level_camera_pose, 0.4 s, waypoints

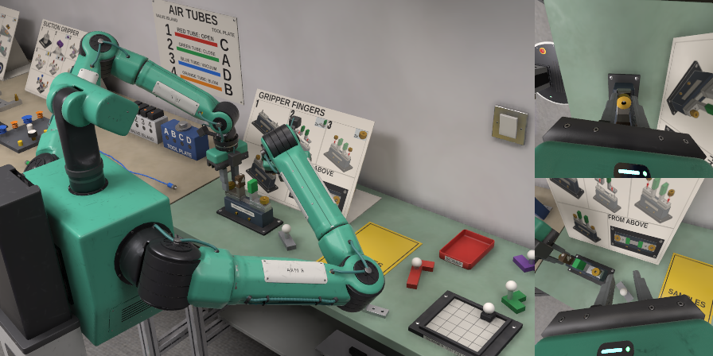R 8 938 1632, 12 79 60, 98 0 -20, 34. L -169 1041 1791, 0 100 0, 78 0 63, 24. Base. Camera 1128, -3 50 87, 100 6 0
R502735658512579560598500480034 L458760698500600500578500563024 B500500500

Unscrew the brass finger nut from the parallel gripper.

L458760698500600500548500588039
